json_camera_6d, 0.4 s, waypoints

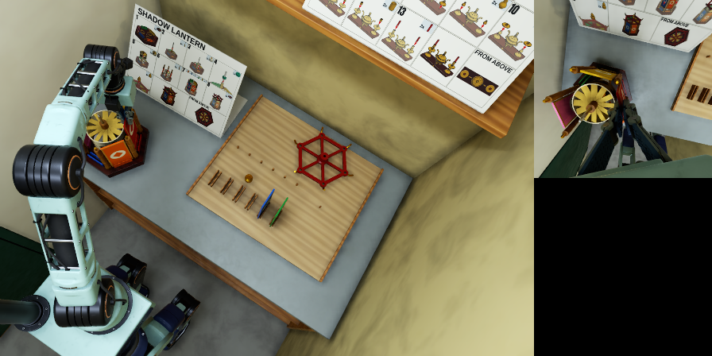R -421 -180 1190, -12 35 93, 99 8 10, 4. Base. Camera 1321, 12 -33 -93
{"arm": {"position": [-0.421, -0.180, 1.190], "rotation": [0.039, -0.933, 0.357, 0.992, 0.081, 0.101], "gripper": 0.004}, "base": [0.000, 0.000, 0.000]}

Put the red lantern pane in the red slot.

{"arm": {"position": [-0.425, -0.168, 1.220], "rotation": [0.040, -0.935, 0.351, 0.992, 0.081, 0.102], "gripper": 0.000}, "base": [0.000, 0.000, 0.000]}
